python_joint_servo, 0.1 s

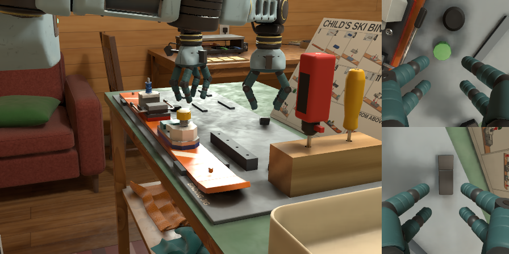R joints 83 6 -87 47 -98 87 -113, 597 -89 891, 0 0 -100, 89 -45 0, 38, tips 19 -27 131, 19 27 131, -19 27 131, -19 -27 131. L joints 84 33 -94 100 -96 82 97, 460 73 886, 0 0 -100, 87 50 0, 39, tips 19 28 131, 19 -28 131, -19 -28 131, -19 28 131. Torso joints 680. Base. Camera 89 -955 1140, 32 90 -30, 94 -34 0
right.servo_j([1.443, 0.111, -1.523, 0.812, -1.706, 1.517, -1.967])
right.gripper.move(0.038)
right.move_thumb(0.019, -0.027, 0.131)
right.move_index(0.019, 0.027, 0.131)
right.move_middle(-0.019, 0.027, 0.131)
right.move_ring(-0.019, -0.027, 0.131)
left.servo_j([1.466, 0.583, -1.643, 1.742, -1.674, 1.439, 1.689])
left.gripper.move(0.039)
left.move_thumb(0.019, 0.028, 0.131)
left.move_index(0.019, -0.028, 0.131)
left.move_middle(-0.019, -0.028, 0.131)
left.move_ring(-0.019, 0.028, 0.131)
torso.move(0.680)
base.move(0.000, 0.000, 0.000)

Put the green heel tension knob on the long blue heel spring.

left.servo_j([1.425, 0.572, -1.672, 1.722, -1.717, 1.394, 1.688])
left.move_thumb(0.019, 0.027, 0.131)
